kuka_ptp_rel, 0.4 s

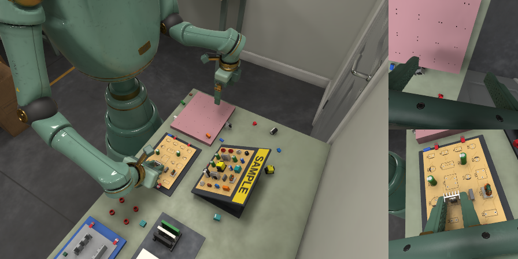R joints 0 21 1 81 99 -103 112, 330 -235 835, 0 71 -71, 100 0 0, 23. L joints 12 -6 -14 96 47 -135 64, 389 134 897, 0 0 -100, 0 100 0, 110. Torso joints 472. Base. Camera 650 -555 1585, -30 54 -79, 86 51 1

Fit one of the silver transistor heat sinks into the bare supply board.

R: PTP_REL {A1 0.16, A2 -0.17, A3 -0.03, A4 -0.54, A5 -0.25, A6 0.22, A7 -0.47}
R: GRIP(19.6)
